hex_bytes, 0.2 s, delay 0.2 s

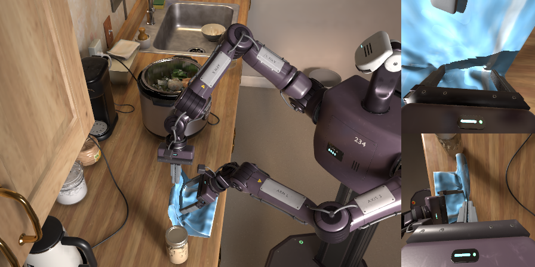R -83 1031 907, -4 97 -25, -99 -1 14, 2. L -49 1152 930, -74 66 10, 13 0 99, 110. Camera 2079, 0 67 74, 100 0 0

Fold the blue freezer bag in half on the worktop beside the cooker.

8037508047818137E6FDD800800800800800800000
